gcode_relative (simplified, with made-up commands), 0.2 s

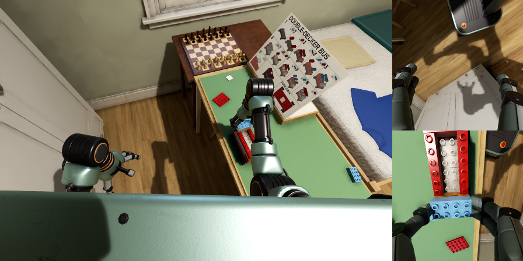R 498 -191 136, -1 1 -100, -32 95 1, 57, tips 0 -47 145, 12 27 146, -12 27 147. L 258 258 196, 0 0 -100, -93 36 0, 126, tips 0 75 145, 12 -74 147, -12 -74 147. Base. Camera 116 2 816, 46 1 -89, 2 -100 0

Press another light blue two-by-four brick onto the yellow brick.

T1 G91 G1 X0.0 Y0.1 Z-0.5 A0.0 B0.0 C0.0 S42.5
